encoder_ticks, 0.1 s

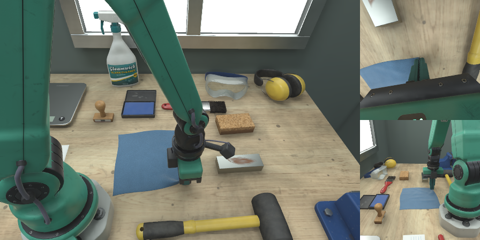R joints 24 16 143 21 17, 246 -111 13, 0 0 -100, -66 -76 0, 2. Camera 13 -289 514, 53 47 -70, 68 -74 3
2324,2225,3677,2289,2238,2

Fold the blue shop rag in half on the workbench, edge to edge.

2323,2220,3678,2295,2239,1
